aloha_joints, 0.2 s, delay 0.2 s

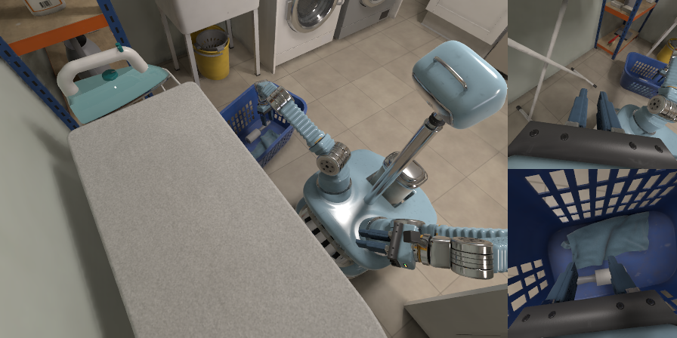R joints 70 45 -38 71 28 70 -35, 46 -718 189, -1 29 -96, 96 28 8, 53. L joints -39 -28 -11 109 7 61 144, 334 130 714, 44 -69 -58, -84 -54 0, 20. Torso joints 5. Camera 679 154 1424, -26 -44 -86, -84 54 -2
[-0.676, -0.485, -0.185, 1.902, 0.129, 1.069, 2.505, 0.21, 1.226, 0.788, -0.668, 1.234, 0.489, 1.219, -0.613, 0.57, 0.005]

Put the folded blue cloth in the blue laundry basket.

[-0.677, -0.485, -0.186, 1.901, 0.130, 1.069, 2.505, 0.21, 1.041, 0.672, -0.738, 1.245, 0.359, 1.353, -0.447, 0.61, 0.005]
